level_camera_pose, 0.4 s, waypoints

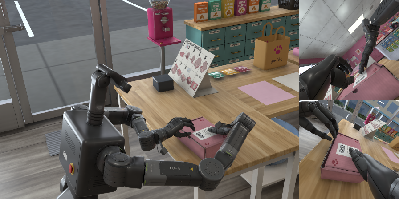R 277 914 1312, -22 98 4, -19 -8 98, 30, tips 55 104 74, 26 144 97, 5 153 103, -17 145 97, -40 123 85. L 148 853 1351, 75 50 42, -50 86 -14, 13, tips 16 -33 124, 21 -60 125, 4 -60 125, -12 -61 122, -27 -63 109. Base. Camera 1738, -2 45 89, 100 5 0
R569728578478598504481492598030t500500500i500500500m500500500r500500500l500500500 L537713588575550542450586486013t500500500i500500500m500500500r500500500l500500500 B500500500

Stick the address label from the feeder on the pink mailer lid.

Rl500501499 L537713588575552541448584486015t499501500i500498500m500498500r500499500l500499500
